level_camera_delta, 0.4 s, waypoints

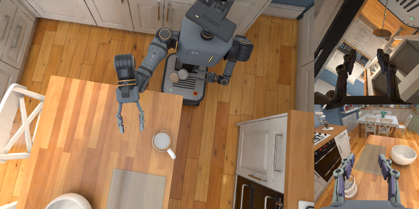R -90 724 45, 10 26 -96, -99 0 -10, 58. L 330 1576 533, -93 23 29, -9 61 -79, 51. Camera 2062, 0 98 18, 100 0 0

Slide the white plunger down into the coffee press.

R500500500500500500500 L500603500500500500500
